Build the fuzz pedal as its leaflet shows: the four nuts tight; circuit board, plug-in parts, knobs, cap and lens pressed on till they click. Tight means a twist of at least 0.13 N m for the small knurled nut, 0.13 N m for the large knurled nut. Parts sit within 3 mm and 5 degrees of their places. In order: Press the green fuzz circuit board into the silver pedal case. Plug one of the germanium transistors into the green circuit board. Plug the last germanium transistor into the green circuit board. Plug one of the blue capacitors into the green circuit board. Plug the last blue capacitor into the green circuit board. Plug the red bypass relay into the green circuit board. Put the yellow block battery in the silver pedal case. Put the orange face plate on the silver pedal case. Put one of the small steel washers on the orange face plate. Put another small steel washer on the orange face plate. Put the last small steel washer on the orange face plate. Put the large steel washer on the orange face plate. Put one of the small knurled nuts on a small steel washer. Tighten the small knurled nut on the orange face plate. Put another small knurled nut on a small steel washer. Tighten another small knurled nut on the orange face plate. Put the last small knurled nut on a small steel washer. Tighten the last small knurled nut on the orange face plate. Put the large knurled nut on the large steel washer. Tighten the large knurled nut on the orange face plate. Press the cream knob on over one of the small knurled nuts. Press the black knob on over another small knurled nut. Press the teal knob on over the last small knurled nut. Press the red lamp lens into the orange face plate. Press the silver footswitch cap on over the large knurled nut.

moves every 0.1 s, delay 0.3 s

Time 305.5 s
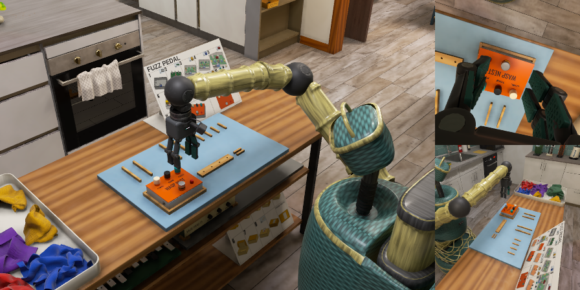C534 R474717554500600500430500429060e568684624

hold
hold
hold
hold
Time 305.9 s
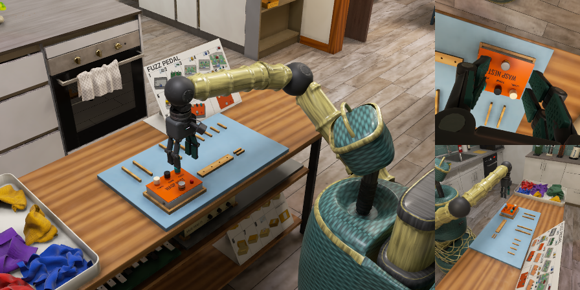C534 R474717554500600500430500429060e568684624

done
